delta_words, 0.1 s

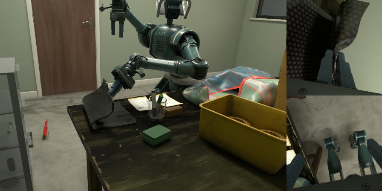R -145 136 1328, 0 100 0, -47 0 88, 110. L -119 346 921, -45 55 -70, -56 -79 -25, 8. Camera 450, 2 36 93, 100 -5 0

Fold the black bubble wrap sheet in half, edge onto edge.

R right 0 L right 26 down 19 away 15 tipnear 1 ccw 1 tipleft 1 close 3
